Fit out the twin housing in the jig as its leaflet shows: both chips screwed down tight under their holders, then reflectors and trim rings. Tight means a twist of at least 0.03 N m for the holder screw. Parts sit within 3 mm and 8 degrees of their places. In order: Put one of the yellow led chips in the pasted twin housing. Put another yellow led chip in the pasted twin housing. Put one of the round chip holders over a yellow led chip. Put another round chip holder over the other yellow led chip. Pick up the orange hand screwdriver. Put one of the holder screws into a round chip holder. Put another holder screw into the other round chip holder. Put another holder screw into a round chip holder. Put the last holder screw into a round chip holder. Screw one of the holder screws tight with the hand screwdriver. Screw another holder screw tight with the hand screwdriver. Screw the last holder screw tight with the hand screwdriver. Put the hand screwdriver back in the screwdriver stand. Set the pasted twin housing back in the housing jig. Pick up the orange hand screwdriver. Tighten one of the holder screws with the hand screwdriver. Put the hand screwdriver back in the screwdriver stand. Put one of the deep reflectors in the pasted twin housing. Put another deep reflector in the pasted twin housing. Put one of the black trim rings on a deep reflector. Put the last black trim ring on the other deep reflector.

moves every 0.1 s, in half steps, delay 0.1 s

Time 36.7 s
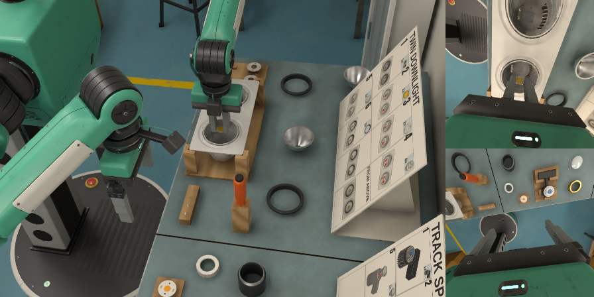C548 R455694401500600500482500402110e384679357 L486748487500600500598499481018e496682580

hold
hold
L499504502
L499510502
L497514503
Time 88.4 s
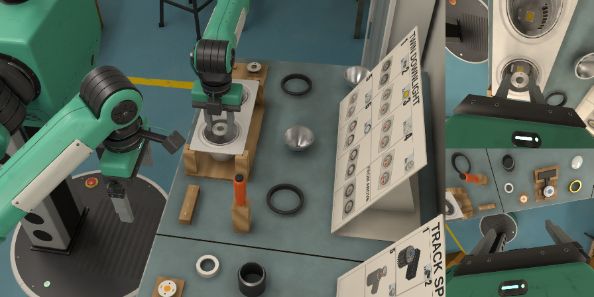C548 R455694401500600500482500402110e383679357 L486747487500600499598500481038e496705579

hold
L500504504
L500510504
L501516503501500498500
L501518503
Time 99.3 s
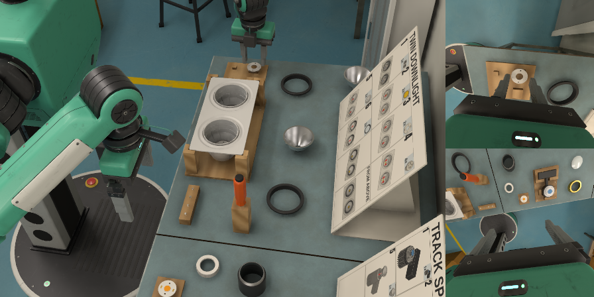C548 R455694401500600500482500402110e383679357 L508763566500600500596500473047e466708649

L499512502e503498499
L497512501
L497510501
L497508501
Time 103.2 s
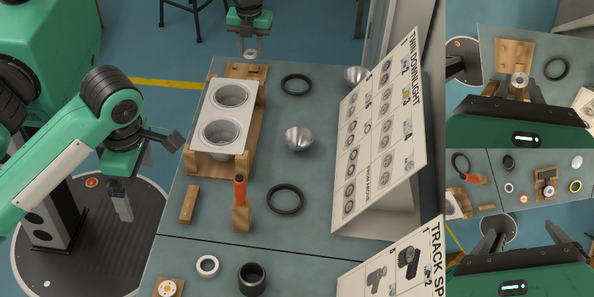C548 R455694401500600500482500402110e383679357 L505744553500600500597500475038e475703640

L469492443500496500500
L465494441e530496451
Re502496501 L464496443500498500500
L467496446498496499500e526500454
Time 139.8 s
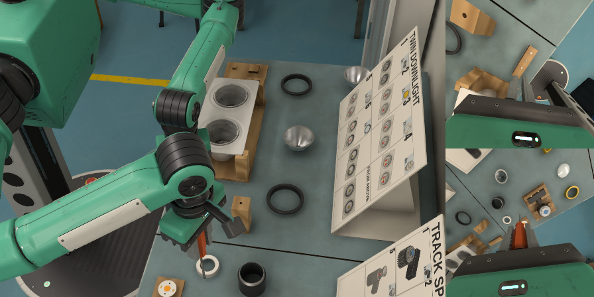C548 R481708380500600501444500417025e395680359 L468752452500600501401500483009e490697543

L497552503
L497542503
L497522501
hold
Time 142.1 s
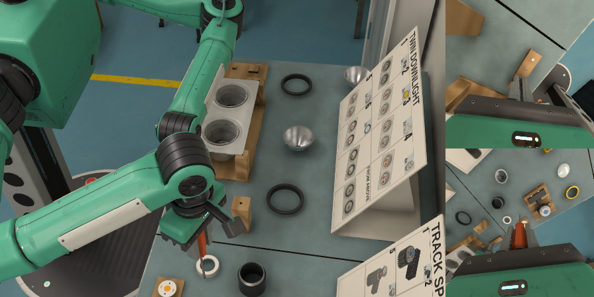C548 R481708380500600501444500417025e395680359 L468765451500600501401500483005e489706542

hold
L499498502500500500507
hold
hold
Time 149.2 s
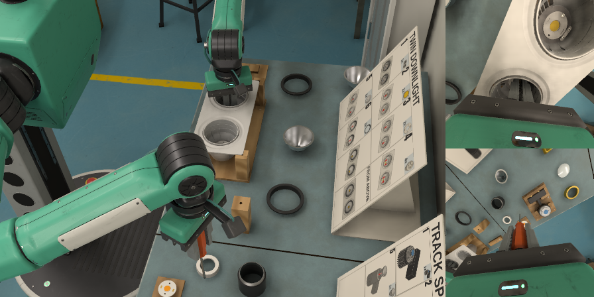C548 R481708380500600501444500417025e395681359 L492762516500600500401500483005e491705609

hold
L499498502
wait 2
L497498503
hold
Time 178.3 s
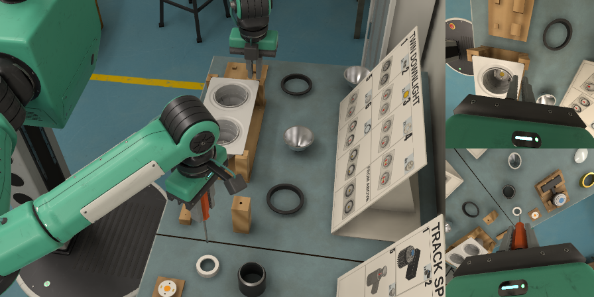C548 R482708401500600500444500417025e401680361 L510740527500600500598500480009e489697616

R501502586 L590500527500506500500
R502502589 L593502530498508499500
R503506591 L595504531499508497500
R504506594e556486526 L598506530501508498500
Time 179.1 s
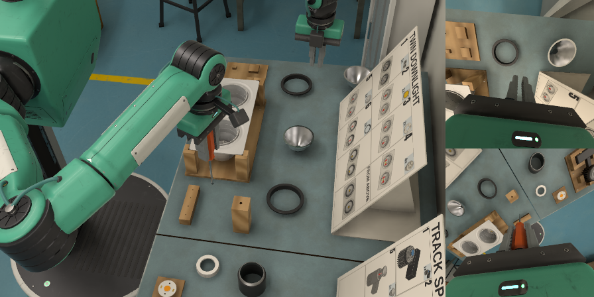C548 R484711439500600500444500417025e422675370 L550742538499600500595501470009e491695611

R503506602 L583514524501506498500
R502506600 L574516520501506498500
R502506595 L564518517
R500508588e556490554 L552520514501502498500
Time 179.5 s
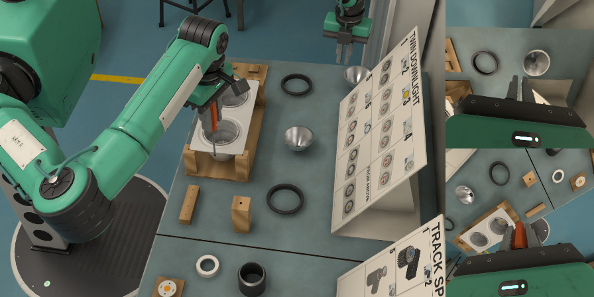C548 R485713460500600500444500417025e436672380 L568745543499600500594501466009e494695601

R502512578 L541524512501502498500
R503516570 L531528508
R501524563 L524530505
R500538554 L510520502
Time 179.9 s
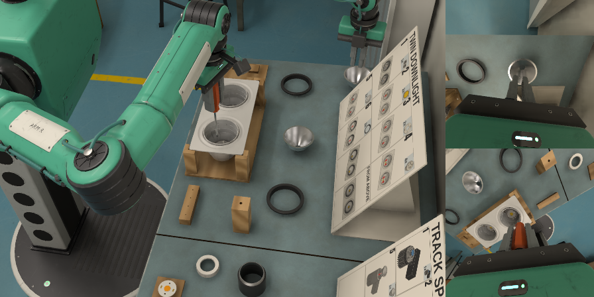C548 R485716477500600500444500417025e447670391 L577751545499600500594501465009e496697593

R499550540
R497554525
R496550509
R497546501e504520500 L498498499
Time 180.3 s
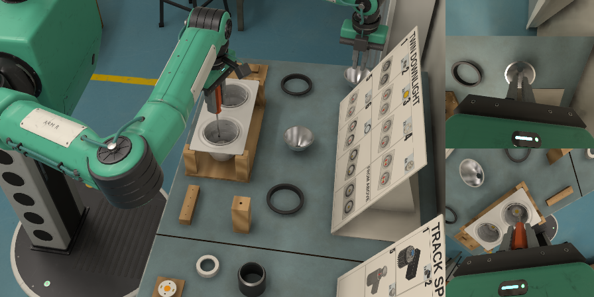C548 R485727484500600500444500417025e452675397 L578753545500600500594500465009e496698591

R499538497
R498522499
hold
hold
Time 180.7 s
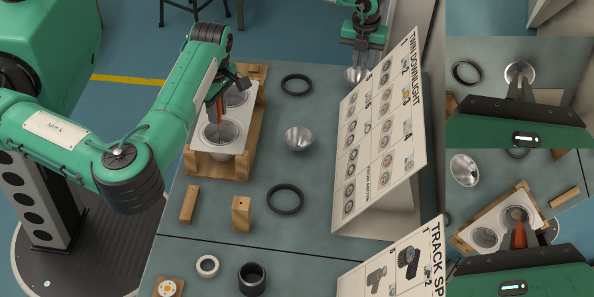C548 R486734484500600500444500417025e453678397 L578753545500600500594500465009e496698591

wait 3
R499498497 L496496499
L494496498
hold
hold
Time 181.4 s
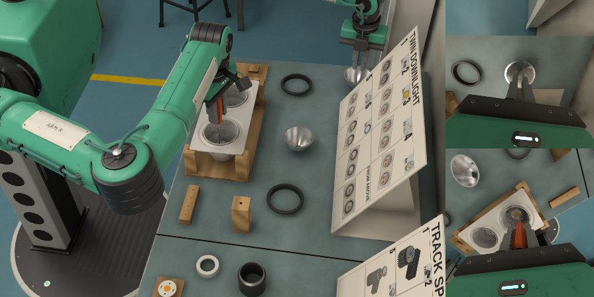C548 R486733484500600500444500417025e453678397 L578753545500600500594500465009e496698591

hold
R498500499
R498504499
R499506497
R499504497
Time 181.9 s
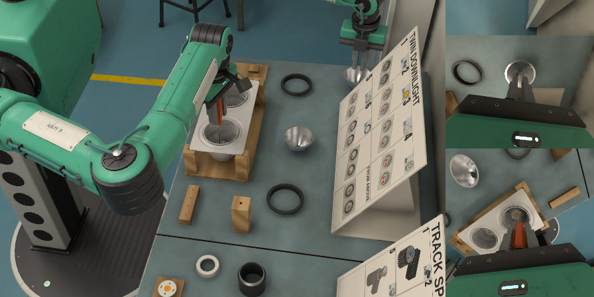C548 R486734484500600500444500417025e453679396 L577753545500600500594500465009e496698591

hold
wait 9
R497496501
hold
hold
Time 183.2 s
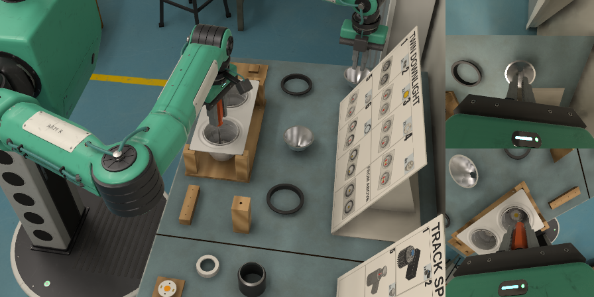C548 R486735483500600500444500417025e453679396 L577753545500600500594500465009e496698591

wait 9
R498500499
R498502499
R497502501
R497502501
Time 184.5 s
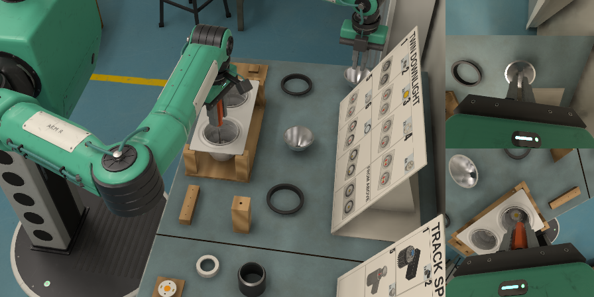C548 R486735483500600500444500417025e453679396 L577753545500600500594500465009e496698591

R497502501
R498502499
R498502499
R498502499
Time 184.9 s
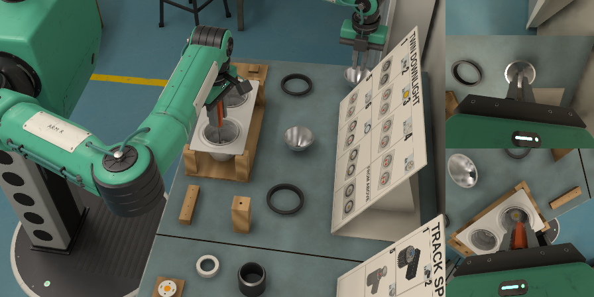C548 R486736483500600500444500417025e453679396 L577753545500600500594500465009e496698591

hold
R497502501
R497502501
R498502499
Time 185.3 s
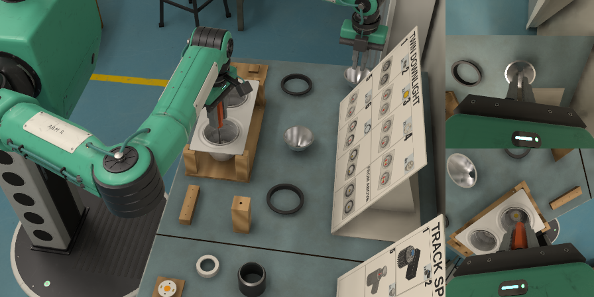C548 R486736484500600500444500417025e453680396 L577753545500600500594500465009e496698591

R498502499
hold
hold
R498498499
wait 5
R497502501
hold
R498504499
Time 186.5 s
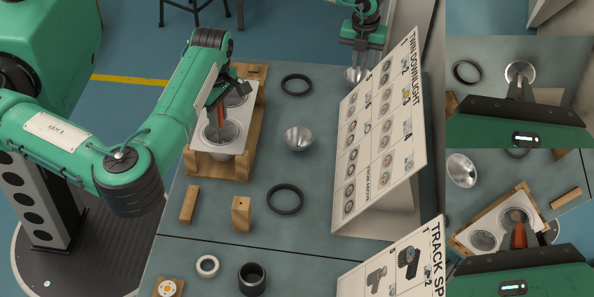C548 R486736483500600500444500417025e453680396 L577753545500600500594500465009e496698591

hold
R497504501
R497502501
hold
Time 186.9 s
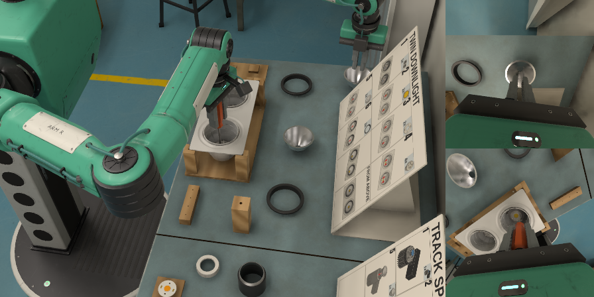C548 R486736483500600500444500417025e453680396 L577753545500600500594500465009e496698591

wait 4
R498502499
hold
R500502500
hold
hold
hold
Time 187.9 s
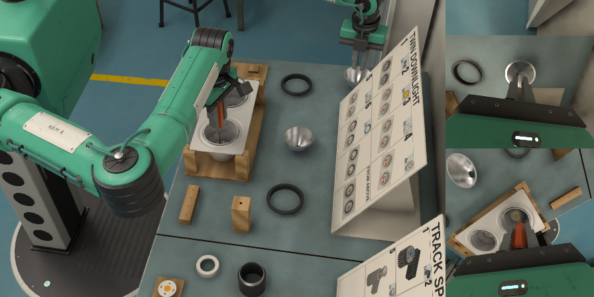C548 R486736483500600500444500417025e453680396 L577753545500600500594500465009e496698591

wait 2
R497502501
R497502501
hold
R497500501
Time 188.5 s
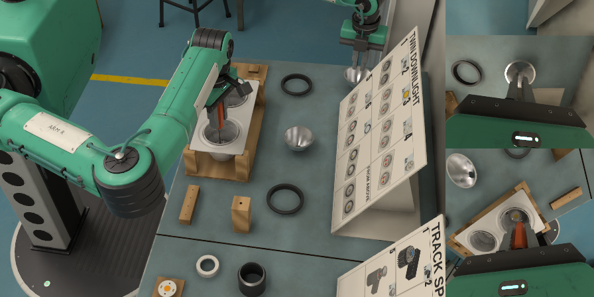C548 R486737483500600500444500417025e453680396 L577753545500600500594500465009e496698591

R497502501
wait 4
R496502499
hold
hold
hold
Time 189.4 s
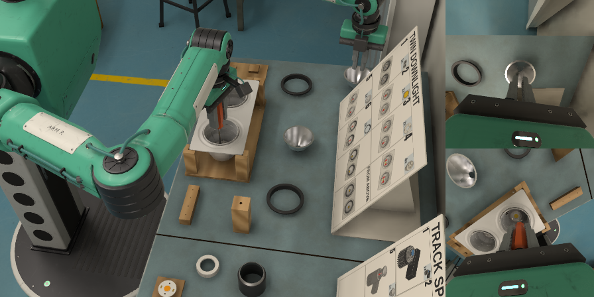C548 R486737483501600500444501417025e453680396 L577753545500600500594500465009e496698591

hold
R497502501
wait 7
R498498499500500500500
R498496499
R497494501498500499500
R497492501
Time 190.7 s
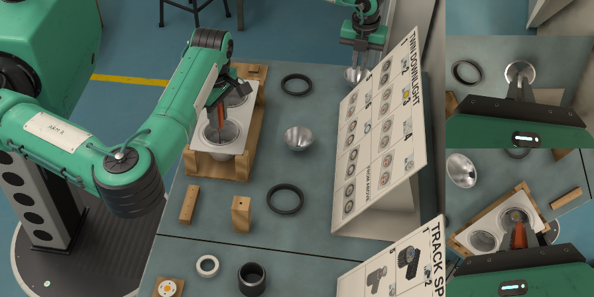C548 R486737483500600500444500417025e453680396 L578753545500600500594500465009e496698591

R495492502499500497500
hold
hold
hold
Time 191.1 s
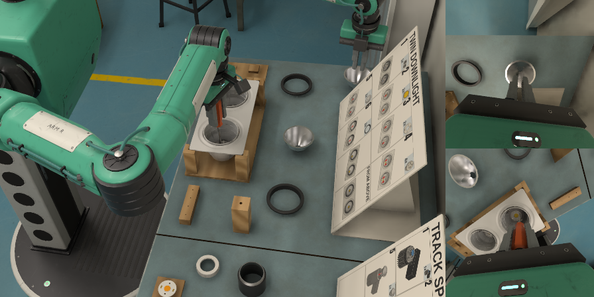C548 R486736484502600499444500417025e453679397 L577753545500600500594500465009e496698591

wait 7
R498498499
hold
hold
R498498499
hold
hold
hold
hold
hold
R498500499
R498502499
R498504499
R497504501
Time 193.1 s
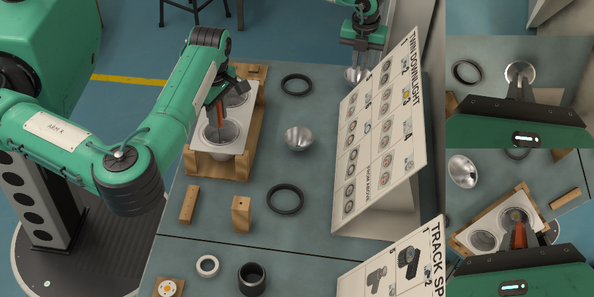C548 R486736483502600499444500417025e453680396 L577753545500600500594500465009e496698591

R497504501
hold
hold
hold
R498498499500500500500
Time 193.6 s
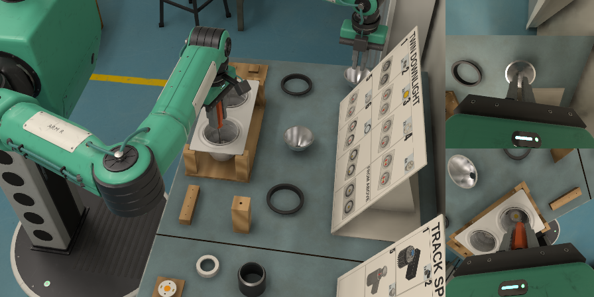C548 R486736483502600499444500417025e453680397 L577753545500600500594500465009e496698591

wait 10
R498500499
R498502499
R498504499
R498504499500504500500
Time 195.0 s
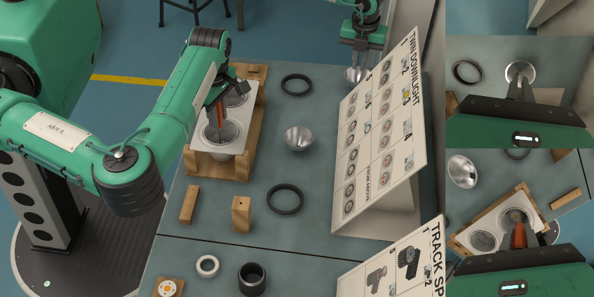C548 R486736483502600499444500417025e453680396 L577753545500600500594500465009e496698591

R498504499500510500500
R498502499500514500500
R498502499500516500500
R498502499500518500500
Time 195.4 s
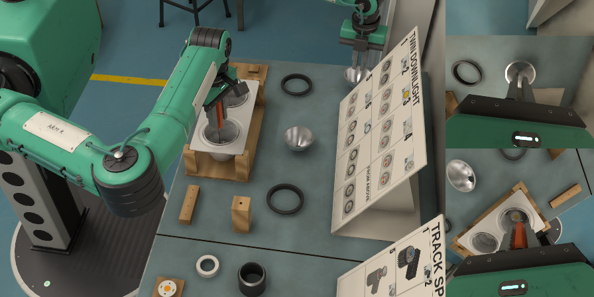C548 R486736483501600499438500421025e453680396 L577753545500600500594500465009e496698591

R498502499500518500500
R498502499500518500500
R498502499500516500500
R498502499500516500500
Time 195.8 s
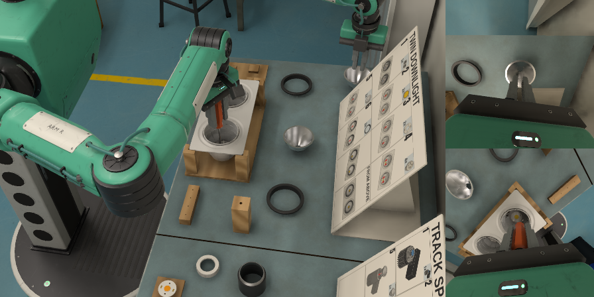C548 R486736483501600499429500430025e453680396 L577753545500600500594500465009e496698591

R497502501498516499500
R499502502498518499500
R500502500500518500500
R498502499501516498500
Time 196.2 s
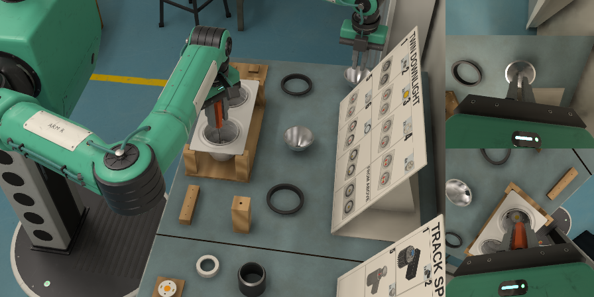C548 R486736483501600498421500439025e453679397 L577753545500600500594500465009e496698591

R498502499501516498500
R498502499501518498500
R500502500500518500500
R500502500500516500500
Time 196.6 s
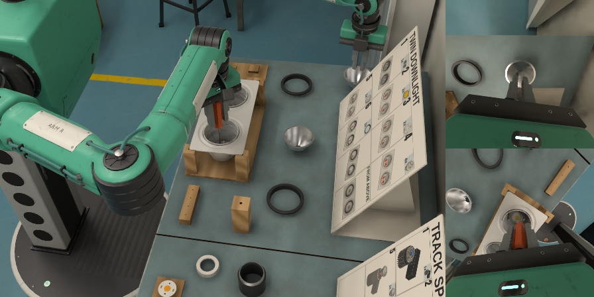C548 R486736483501600499414500449025e453679397 L577753545500600500594500465009e496698591

R498502499501516498500
R498502499501518498500
R498502499501518498500
R500502500500516500500
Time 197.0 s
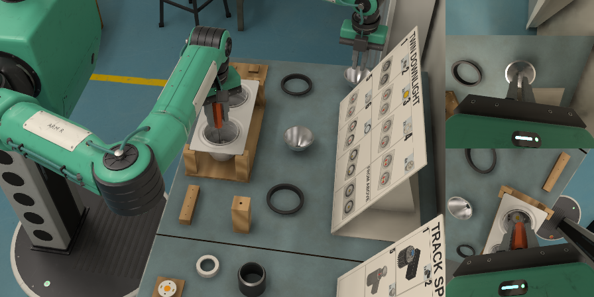C548 R486736483501600499408500460025e453679397 L577753545500600500594500465009e496698591

R500502500500516500500
R500502500500518500500
R498502499501518498500
R498502499501516498500
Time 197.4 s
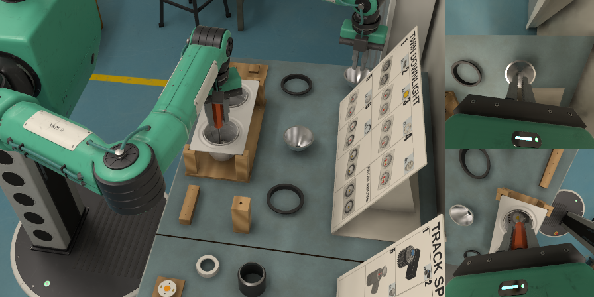C548 R486736483500600498404500471025e453679397 L577753545500600500594500465009e496698591

R498502499501516498500
R500502500500516500500
R500502500500518500500
R498502499501518498500
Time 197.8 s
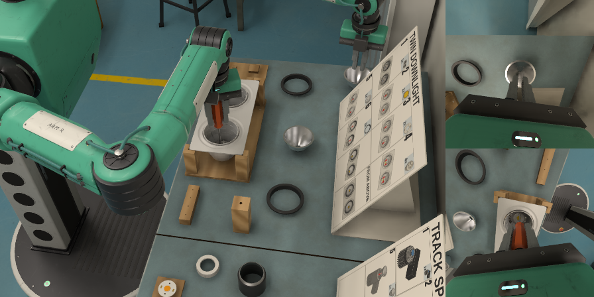C548 R486736483500600498402500483025e453679397 L577753545500600500594500465009e496698591

R498502499501518498500
R500502500500516500500
R500502500500516500500
R498502499501518498500
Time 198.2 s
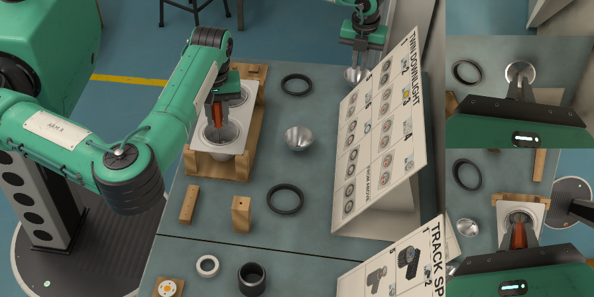C548 R486736483500600499400500495025e453679397 L577753545500600500594500465009e496698591

R498502499501518498500
R500502500500518500500
R500500500500516500500
R497502501499516497500
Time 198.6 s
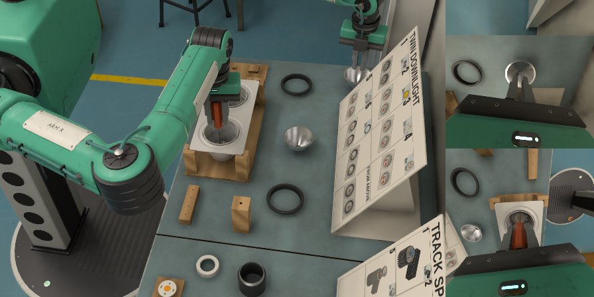C548 R486736483500600499400500508025e453679397 L577753545500600500594500465009e496698591

R497502501499518497500
R500502500500518500500
R501502498502516501500
R498500499501516498500
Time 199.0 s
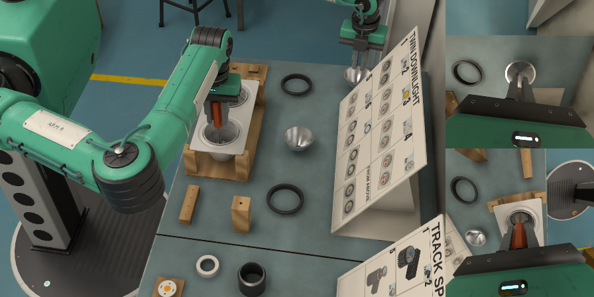C548 R485736483500600498402500519025e453678397 L577753545500600500594500465009e496698591

R498502499501518498500
R500502500500518500500
R500500500500516500500
R497502501499516497500
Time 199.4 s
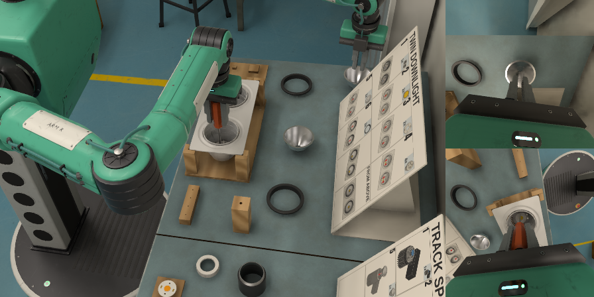C548 R485736483499600499405500531025e453679397 L577753545500600500594500465009e496698591

R498502499501518498500
R500502500500518500500
R500500500500516500500
R498502499501516498500
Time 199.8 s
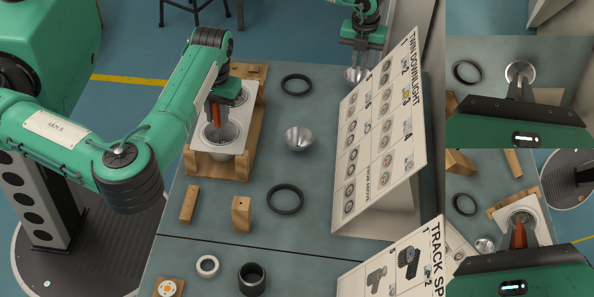C548 R485736483499600499410500543025e453678397 L577753545500600500594500465009e496698591

R498502499501518498500
R500502500500518500500
R501500498500516500500
R498502499501516498500
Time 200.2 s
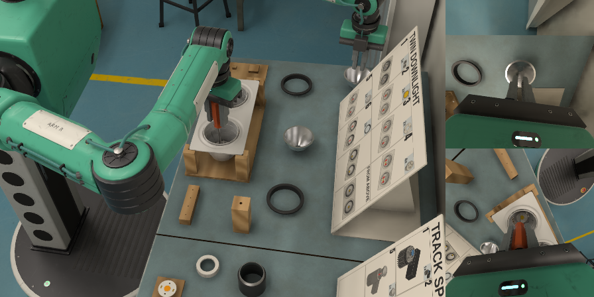C548 R485736483499600499415500553025e453678397 L577753545500600500594500465009e496698591

R497502501499518497500
R499502502498518499500
R500500500500516500500
R498502499501516498500
